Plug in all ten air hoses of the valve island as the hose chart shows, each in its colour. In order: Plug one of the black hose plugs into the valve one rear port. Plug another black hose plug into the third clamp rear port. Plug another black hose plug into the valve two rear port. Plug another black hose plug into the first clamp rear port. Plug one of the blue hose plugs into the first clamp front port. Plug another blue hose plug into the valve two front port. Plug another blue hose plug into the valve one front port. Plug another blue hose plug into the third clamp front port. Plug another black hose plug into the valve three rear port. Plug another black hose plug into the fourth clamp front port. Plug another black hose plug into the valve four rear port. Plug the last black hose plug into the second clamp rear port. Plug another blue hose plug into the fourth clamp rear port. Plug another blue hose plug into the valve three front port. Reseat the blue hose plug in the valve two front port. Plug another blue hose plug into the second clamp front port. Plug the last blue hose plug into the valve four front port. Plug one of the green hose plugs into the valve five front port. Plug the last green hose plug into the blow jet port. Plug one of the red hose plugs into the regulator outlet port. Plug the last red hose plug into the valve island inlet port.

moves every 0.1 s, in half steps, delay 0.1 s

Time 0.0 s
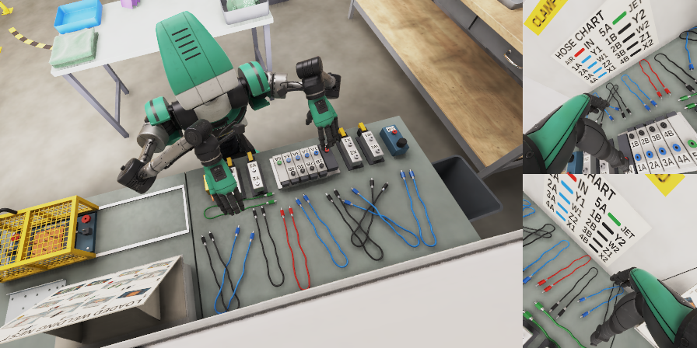C562 R458672329500600500541500409096t515488623i521606624m504606625r487607622l472604602e377672346 L527678383500600500459500591096t515512623i521394624m504394625r487393622l472396602e547693453

hold
Lm500502500
Li498500500m500519499r500511501l500502501
Li496500500m500544485r500542494l502524507
Li495500500m502556462r502564467l506554496
Lm502543456r503553448l507562468
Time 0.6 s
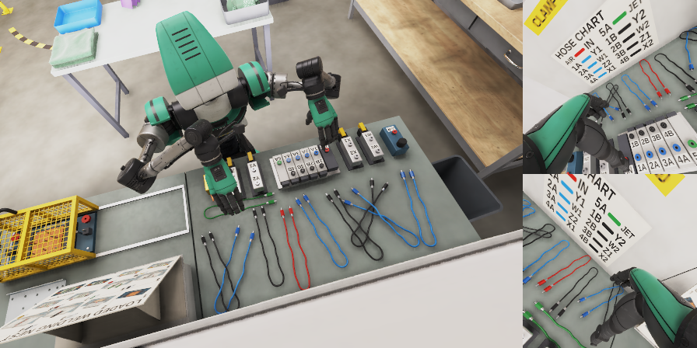C562 R458672329500600500541500409096t515488623i521606624m504606625r487607622l472604602e377672346 L527678383500600500459500591081t515512623i518394624m504437611r488435615l474421609e547693453

Li498500500m502519468r502525453l504539454
Lm501505486r501504475l501512464
Lm500501493l501500483
Li500501500m500500495r500500497l501500495
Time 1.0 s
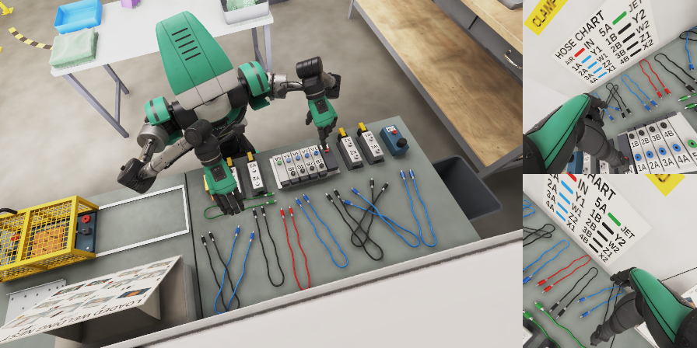C562 R458672329500600500541500409096t515488623i521606624m504606625r487607622l472604602e377672346 L527678383500600500459500591072t515512623i516395624m506457578r490460568l478461563e547693453

L493500493501504502500t500494501i499506501l501500497
L484500480502512503500t500489501i499511501l500500498e499490491
L472502463503522508500t500488501i500514501e498482487
L464504452505530511500t500487500i500514500e496478481
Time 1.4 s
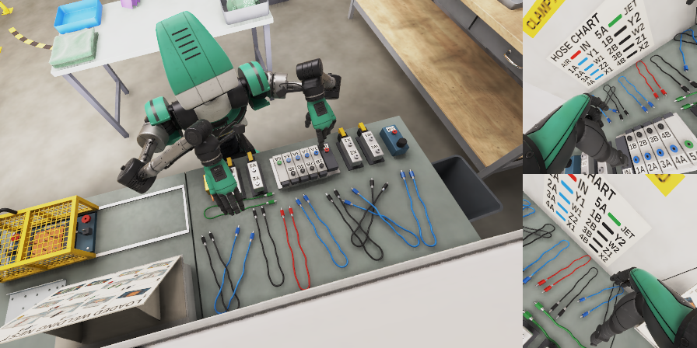C562 R458672329500600500541500409096t515488623i521606624m504606625r487607622l472604602e377672346 L524678379498600501466498594057t515502624i515406625m506456574r490460566l479461560e547691451

L460508445505534514500t500487500i500513500e495482472
L458508444505536514500t500487500i500513500
R498500501 L458512446505534514500t500486500i500513500
L456512448505534514500t500488500i500512500
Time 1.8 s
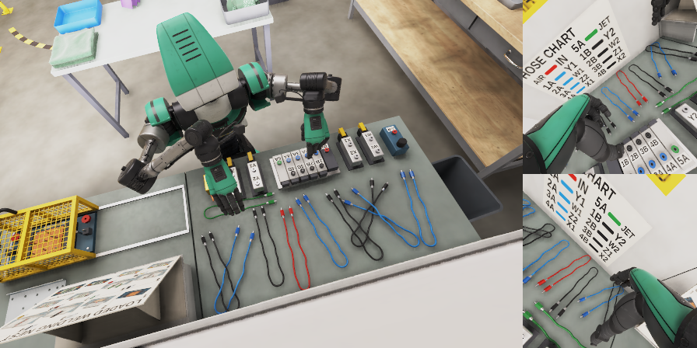C562 R458672329500600500541500409096t515488623i521606624m504606625r487607622l472604602e377672346 L515680368489599507490491599033t515487624i515422625m506456574r490460566l479461560e545689443

L459518451506534515500t500490500i500511500
L462522453506536513500t500492500i500505500e482508457
L464524455506536513500t500493500i500505500
L462524456505536514500t500497499i500505499r500499499
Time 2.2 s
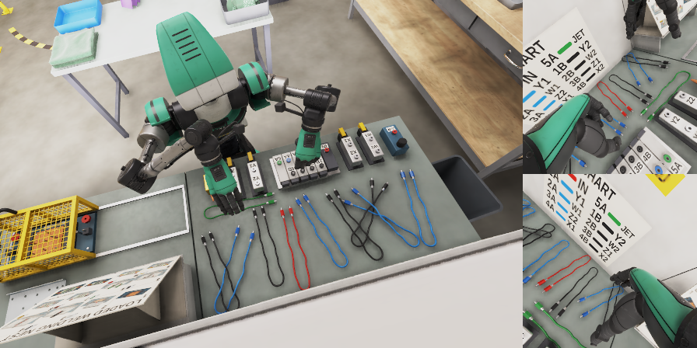C562 R458672329500600500541500409096t515488623i521606624m504606625r487607622l472604602e377671346 L507684359483597516515487598017t515476624i515431625m506456574r490460566l479461560e542690433

L461530459506534515500t501488497i502516496m500500497r500499498l500499498
L463532457505534514500t500501500i500501500m501500500r500499500l501500500
L465532461506534513500t500493499i500505499m500500499r500500499l501500499
L465534463506534513500t499503501i498492502m500500502r500500501l500500501
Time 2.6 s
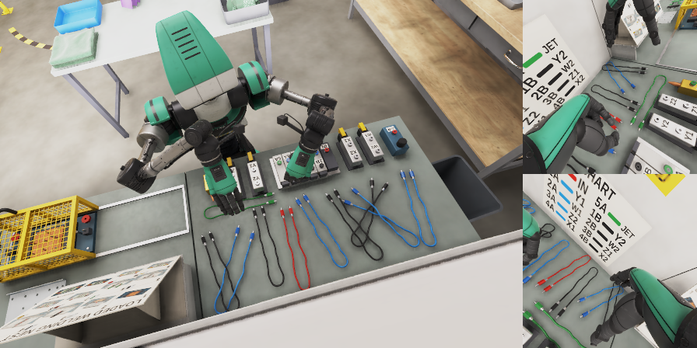C562 R458673329500600500541500409096t515488623i521606624m504606625r487607622l472604602e377671346 L500690351479595525540485591009t515471623i516439624m507456573r490459565l479461559e536694423

L464534466505536514500i499495501
L464538469505536514500t500503501l500500501
L465540471505534514500t500502501
L465542473506534513500
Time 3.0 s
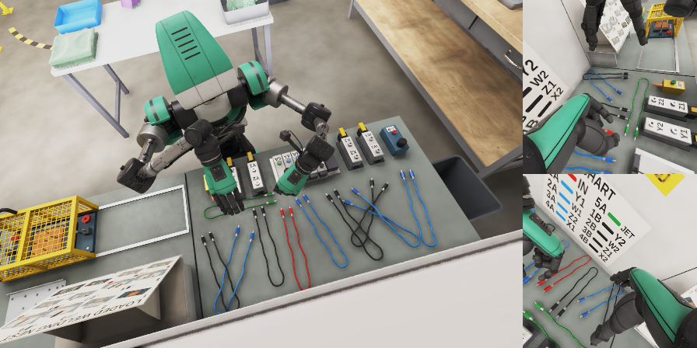C562 R458672329500600500541500409096t515488623i521606624m504606625r487607622l472604602e377671346 L493697345477591534562487577012t515472624i515434625m506456574r490460566l479461560e530697414

L466542475506534513500
L465544478506534513500
L465546478505534514500
L466546480506536513500
